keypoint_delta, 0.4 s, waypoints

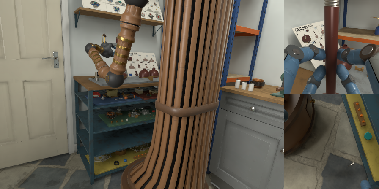R 356 726 1475, -58 81 -14, 33 39 86, 195, tips 0 -110 179, 145 0 158, 0 109 179, -146 0 158. L -220 0 1549, 56 0 83, 58 -71 -40, 31, tips 0 24 178, 26 -1 178, 1 -26 178, -23 1 178. Base. Camera 1123, 1 24 97, 100 -6 0

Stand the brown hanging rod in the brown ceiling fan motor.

R500500500502502504499498496t500500500i500500500m500500500r500500500 L496510501496511504513491493t502492496i489509494m491511494r514491492 B500500500
